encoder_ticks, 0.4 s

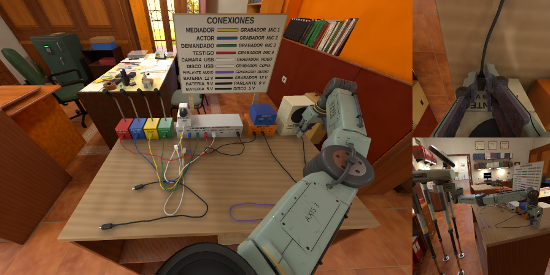R joints 59 96 -80 34 92 -89 -28, 804 -465 47, 23 2 -97, -6 100 1, 12. Torso joints 618. Base. Head 0 41. Camera 241 0 505, 75 0 -66, 0 -100 0
2716,3135,1137,2430,3089,1038,1729,12,618,0,0,2048,2049,2517

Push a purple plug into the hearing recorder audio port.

2708,3137,1137,2411,3091,1030,1720,26,618,0,0,2048,2049,2517
